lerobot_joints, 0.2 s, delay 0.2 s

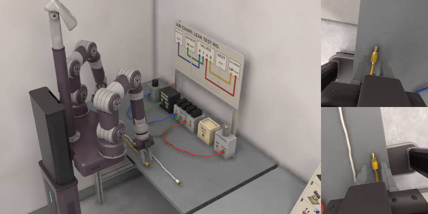R joints -24 -4 69 107 -46 19 159, 261 -156 36, 0 -26 -97, -100 1 -1, 32. L joints 31 -9 78 94 -58 15 114, 274 379 38, 1 27 -96, 100 -2 0, 32. Torso joints 759. Base. Camera -612 -1555 1438, 47 69 -55, 83 -56 0
{"right_j1.pos": -24.3, "right_j2.pos": -3.8, "right_j3.pos": 69.2, "right_j4.pos": 106.9, "right_j5.pos": -45.5, "right_j6.pos": 19.4, "right_j7.pos": 159.4, "right_grip.pos": 34, "left_j1.pos": 31.5, "left_j2.pos": -9.0, "left_j3.pos": 78.5, "left_j4.pos": 93.6, "left_j5.pos": -58.5, "left_j6.pos": 15.4, "left_j7.pos": 114.0, "left_grip.pos": 34, "t1.pos": 758.7, "forward.pos": 0.0, "left.pos": 0.0, "turn_left.pos": 0.0}

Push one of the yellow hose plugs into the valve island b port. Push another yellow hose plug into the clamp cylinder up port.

{"right_j1.pos": -24.4, "right_j2.pos": -3.2, "right_j3.pos": 75.7, "right_j4.pos": 101.1, "right_j5.pos": -49.2, "right_j6.pos": 18.4, "right_j7.pos": 163.6, "right_grip.pos": 34, "left_j1.pos": 31.6, "left_j2.pos": -7.0, "left_j3.pos": 83.7, "left_j4.pos": 88.3, "left_j5.pos": -65.8, "left_j6.pos": 14.2, "left_j7.pos": 121.4, "left_grip.pos": 34, "t1.pos": 758.4, "forward.pos": 0.1, "left.pos": 0.0, "turn_left.pos": 0.0}
